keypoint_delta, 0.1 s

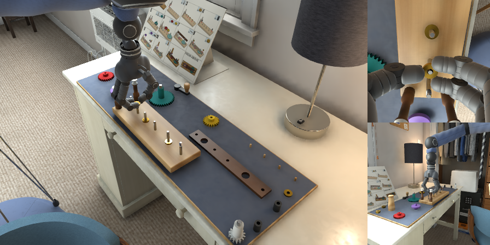R -157 622 803, -1 100 0, -80 -1 -60, 8, tips 0 -17 159, 15 13 160, -15 14 161. Base. Camera 701, -1 66 75, 100 1 0

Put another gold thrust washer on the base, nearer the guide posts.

R500507500494500494507500504t500507496i500495497m500493497
